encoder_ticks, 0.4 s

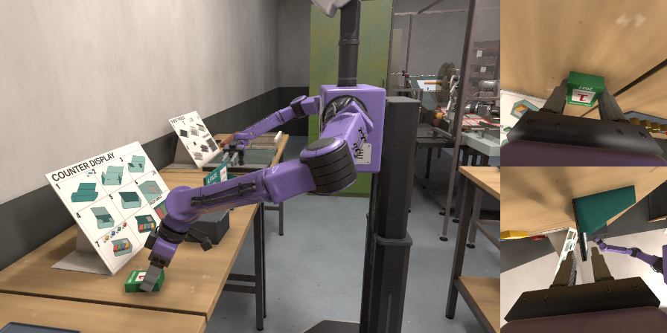R joints 77 68 75 82 12 -75 -91, 518 -259 988, 10 95 -31, -99 11 0, 30. L joints 49 80 111 94 51 54 -161, 543 494 901, 46 9 -88, -18 98 0, 55. Torso joints 828. Base. Camera 178 1159 1374, 16 -95 -27, -99 -16 -3
2927,2818,2902,2976,2188,1193,1014,30,2604,2957,3308,3122,2630,2665,216,55,828,0,0,2048

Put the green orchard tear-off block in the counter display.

2927,2818,2902,2976,2188,1193,1014,30,2657,3012,3321,3209,2633,2750,198,49,828,0,0,2048
